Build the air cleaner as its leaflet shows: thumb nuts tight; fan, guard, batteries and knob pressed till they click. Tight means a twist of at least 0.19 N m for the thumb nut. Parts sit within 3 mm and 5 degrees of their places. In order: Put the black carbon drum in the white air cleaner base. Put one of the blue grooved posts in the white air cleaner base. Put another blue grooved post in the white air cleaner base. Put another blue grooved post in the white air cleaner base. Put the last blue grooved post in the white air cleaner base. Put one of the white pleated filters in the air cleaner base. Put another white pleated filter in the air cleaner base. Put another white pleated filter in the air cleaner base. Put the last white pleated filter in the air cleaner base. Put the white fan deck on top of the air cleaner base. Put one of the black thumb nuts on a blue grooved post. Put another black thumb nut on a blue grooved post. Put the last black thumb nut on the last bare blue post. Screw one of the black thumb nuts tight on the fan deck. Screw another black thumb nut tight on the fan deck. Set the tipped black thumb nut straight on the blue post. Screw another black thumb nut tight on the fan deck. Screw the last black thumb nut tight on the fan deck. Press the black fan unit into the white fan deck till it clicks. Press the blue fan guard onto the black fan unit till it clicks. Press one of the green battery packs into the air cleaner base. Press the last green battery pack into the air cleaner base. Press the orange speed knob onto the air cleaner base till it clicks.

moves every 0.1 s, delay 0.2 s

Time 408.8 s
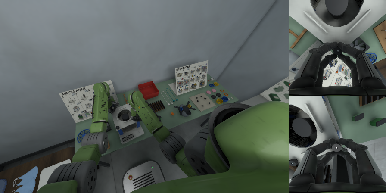C552 R483681334500600500600500490006t518487647i518509646m482507648r482494647e527626271 L429680353500600500446500416000t518506647i518492647m482492647r482507647e438629277 E479552

R500499500500551500500t500507497i500492496m500488494r500511495 L500499499500551500500t500473483i500537473m500535475r500462473
R501499500500551500500t500516493i500480489m500475486r500523487 L501499499500551500500
R501499500500552500500t500523488i500472480m500463475r500534477 L501499499500551500500
R501499500500552500500t500523487i500470479m500461472r500536474 L501499499500551500500
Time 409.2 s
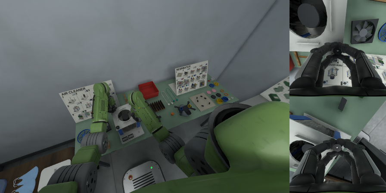C552 R483681334500600500568500426000t518490645i518503645m482506648r482495647e527629271 L429681352500600500404500473000t518504646i518494646m482496645r482505646e438629276 E479552

R501499501500551500500i500470479m500462473 L501499499500551500500
R502499501500551500500t500522487 L501499499500551500500
R502499500500551500500 L501499499500551500500
R502499500500551499500 L501499499501551500500
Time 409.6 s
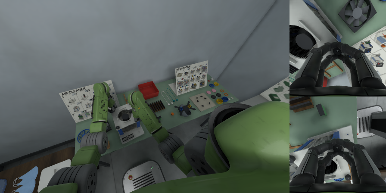C552 R482681334499600500491500400000t518492645i518502644m482505647r482496646e527632272 L429681353500600500414500552000t518503646i518494646m482496645r482505646e438628276 E479552

R502499500500551499500 L501499499501551500500
R502500500500552500500 L501499499500551501500
R502500499500552500500 L501499499500551501500
R501500499500551500500 L501498499500552500500
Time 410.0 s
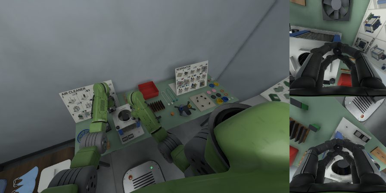C552 R483681334500600500434500425000t518492645i518502644m482505647r482496646e526635272 L429681352501600500462500592000t518503646i518494646m482496645r482505646e438627276 E479552

R501500498500550500500m500464473r500533476e499503502 L501498499500551500500
R500499499500551500500e500499501 L501499499500551500500e500502501
R500500499500551500500m500462472 L501499499501551500500
R500500500500551500500m500462473 L501499499501551500500
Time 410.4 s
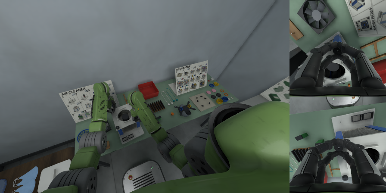C552 R483681334500600500400500498000t518492645i518502644m482505647r482498645e526637272 L429681352500600500542500591000t518503646i518494646m482496645r482505646e438626276 E479552

R500499500500551500500m500463473r500532477 L501499499500551500500
R501499500500551500500 L500499499500551500500
R501499501501551500500 L500499499500551500500
R501499501501552500500m500462472 L500499499500551500500
